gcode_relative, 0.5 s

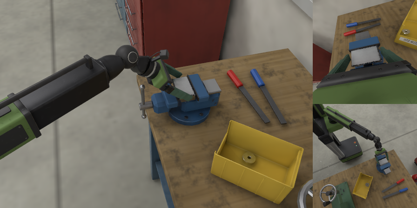R 401 -829 1018, -1 -74 -67, -100 0 1, 110. Camera -307 -556 1776, 64 -16 -75, -25 -97 -1

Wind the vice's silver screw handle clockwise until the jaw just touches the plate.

G91 G1 X1.9 Y3.8 Z29.6 A-8.3 B0.0 C0.2 S110.0
